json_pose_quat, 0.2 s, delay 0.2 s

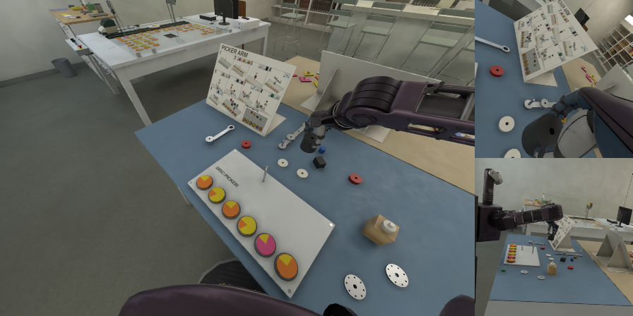R 499 -138 188, 1 -3 -100, 98 20 0, 39, tips 13 12 104, 20 63 106, 6 64 105, -9 35 47, -18 35 43. Base. Camera 126 12 512, 62 12 -78, 19 -98 0
{"arm": {"position": [0.499, -0.138, 0.188], "rotation": [0.011, 0.632, 0.775, -0.010], "gripper": 0.039, "thumb": [0.013, 0.012, 0.104], "index": [0.020, 0.063, 0.106], "middle": [0.006, 0.064, 0.105], "ring": [-0.009, 0.035, 0.047], "little": [-0.018, 0.035, 0.043]}, "base": [0.000, 0.000, 0.000]}

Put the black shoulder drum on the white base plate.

{"arm": {"position": [0.452, -0.051, 0.178], "rotation": [0.012, 0.607, 0.795, -0.010], "gripper": 0.024, "thumb": [0.014, 0.035, 0.099], "index": [0.019, 0.052, 0.103], "middle": [0.005, 0.053, 0.102], "little": [-0.018, 0.035, 0.042]}}
